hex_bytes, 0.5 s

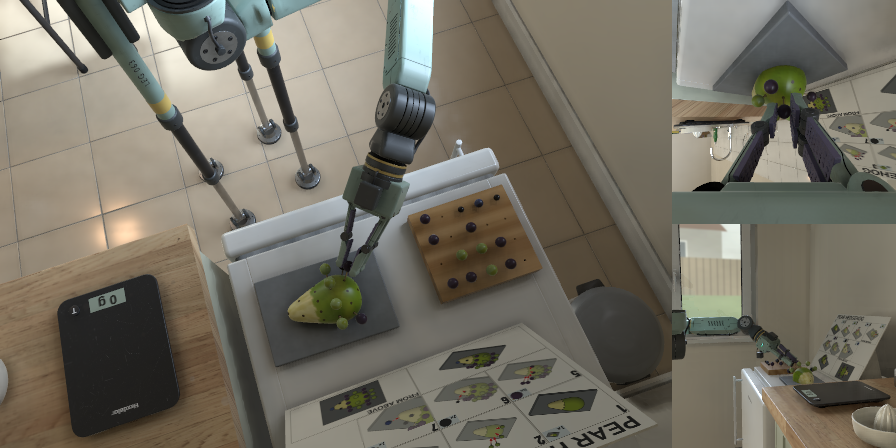R -23 762 201, -35 56 -76, 88 -8 -46, 16. Base. Camera 1699, -6 94 32, 100 6 0

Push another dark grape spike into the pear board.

8368058648117A4809E64800800800
